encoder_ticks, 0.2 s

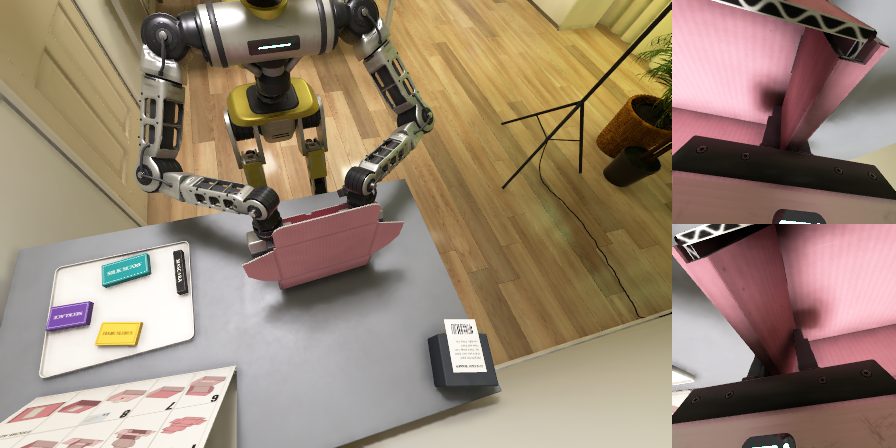R joints 40 26 -55 99 30 -89 53, 492 -112 35, 37 0 -93, 0 100 0, 27. L joints 44 31 -63 100 32 -83 58, 488 124 23, 39 0 -92, 0 100 0, 9. Torso joints 393. Base. Camera 799 -104 801, -44 20 -87, 31 95 6
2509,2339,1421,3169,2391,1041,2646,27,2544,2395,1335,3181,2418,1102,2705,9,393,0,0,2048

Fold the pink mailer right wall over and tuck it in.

2494,2357,1421,3170,2388,1061,2639,8,2544,2395,1336,3183,2416,1105,2705,7,392,0,0,2048
